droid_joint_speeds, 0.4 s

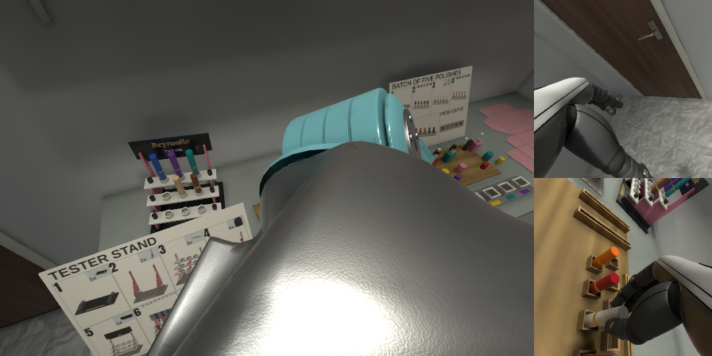R joints -33 25 87 48 75 -82 -119, -68 -649 91, 2 -15 -99, 99 17 0, 14, tips 15 31 124, 21 60 125, 4 60 125. L joints 75 43 -36 119 61 -115 51, 443 236 552, 0 0 -100, -100 0 0, 96, tips 15 12 123, 21 -106 124, 4 -106 125. Torso joints 497. Base. Head -71 50. Camera 47 -73 750, 21 -61 -76, -95 -32 0

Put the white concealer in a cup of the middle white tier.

[-0.04, -0.06, 0.02, 0.18, 0.01, -0.05, 0.11, 1.00, 0.000, 0.013, -0.004, -0.002, -0.011, -0.004, 0.000, -0.006, -0.003, 0.00, 0.00, 0.00, 0.00, 0.00, 0.00, 0.00, 0.00, 0.000, 0.000, 0.000, 0.000, 0.000, 0.000, 0.000, 0.000, 0.000, 0.000, 0.000, 0.000, 0.000, 0.00, 0.00]
